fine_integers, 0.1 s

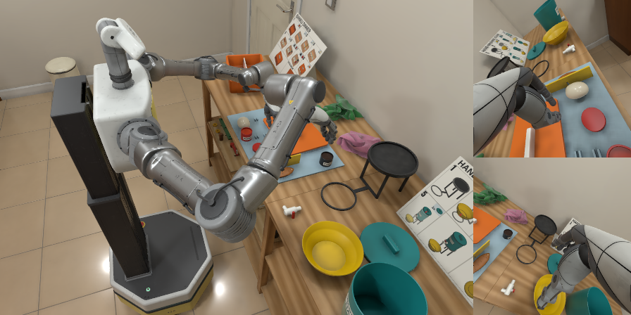R 553 -332 1241, 0 0 -100, 100 0 0, 104, tips 9 -10 133, 25 112 135, 7 113 135, -11 113 131. L 598 27 982, 0 -1 -100, -31 95 -1, 5, tips 16 -35 134, 17 -66 136, 7 -47 80, -11 -43 71. Base. Camera 144 -972 1919, 20 66 -72, 96 -28 0
55323,-33164,124088,-22215,-22214,48,10370,877,-989,13310,2488,11224,13492,651,11267,13535,-1138,11307,13135,59790,2678,98152,-4874,30996,-90,529,1595,-3490,13446,1699,-6609,13566,701,-4669,7987,-1085,-4323,7133,0,0,0

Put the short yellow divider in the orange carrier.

55341,-33215,124064,-22214,-22218,26,10370,878,-985,13311,2491,11221,13493,655,11266,13535,-1140,11305,13136,59276,-2631,98184,-3241,31222,-77,532,1584,-3488,13442,1647,-6593,13576,696,-4682,7947,-1087,-4343,7109,0,0,0
